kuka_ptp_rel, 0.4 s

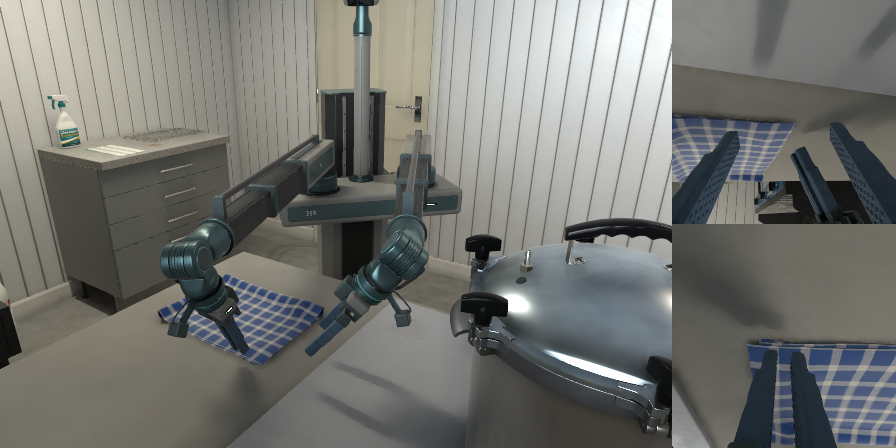R joints 25 201 202 9 -111 -155, 718 -439 45, -26 29 -92, -75 -67 0, 12. L joints -22 223 225 40 -92 -93, 772 -287 82, -28 -58 -77, 90 -44 0, 80. Torso joints 537. Camera 1536 -403 597, -92 18 -35, 20 98 -1

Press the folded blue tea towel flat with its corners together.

R: PTP_REL {A1 -0.06, A2 -1.1, A3 -1.1, A4 0.03, A5 0.02, A6 0.07}
L: PTP_REL {A1 -0.01, A2 0.0, A3 -0.1, A4 0.15, A5 0.00, A6 0.01}
SET_torso({t1 -28.7})
